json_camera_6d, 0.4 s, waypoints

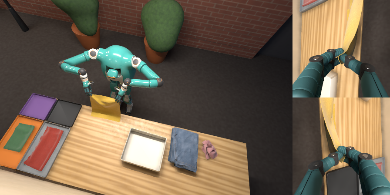R -559 -31 1602, 18 88 43, -16 46 -87, 0, tips 0 -4 146, 12 0 146, -12 6 147. L -285 31 1582, -49 73 48, 16 -46 87, 0, tips 0 5 145, 12 -3 147, -12 -5 147. Base. Camera 2483, 5 -48 -87
{"right": {"position": [-0.559, -0.031, 1.602], "rotation": [0.970, -0.084, -0.227, -0.164, 0.461, -0.872], "gripper": 0.000, "thumb": [0.000, -0.004, 0.146], "index": [0.012, 0.000, 0.146], "middle": [-0.012, 0.006, 0.147]}, "left": {"position": [-0.285, 0.031, 1.582], "rotation": [-0.857, -0.504, -0.106, 0.163, -0.461, 0.873], "gripper": 0.000, "thumb": [0.000, 0.005, 0.145], "index": [0.012, -0.003, 0.147], "middle": [-0.012, -0.005, 0.147]}, "base": [0.000, 0.000, 0.000]}

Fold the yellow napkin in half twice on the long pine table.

{"right": {"position": [-0.551, -0.079, 1.562], "rotation": [0.967, -0.074, -0.242, -0.173, 0.506, -0.845], "gripper": 0.000, "thumb": [0.000, 0.023, 0.128], "index": [0.012, -0.018, 0.135], "middle": [-0.012, -0.018, 0.135]}, "left": {"position": [-0.277, -0.014, 1.542], "rotation": [-0.860, -0.495, -0.123, 0.171, -0.508, 0.844], "gripper": 0.000, "thumb": [0.000, -0.022, 0.129], "index": [0.012, 0.018, 0.135], "middle": [-0.012, 0.018, 0.135]}, "base": [0.000, 0.000, 0.000]}
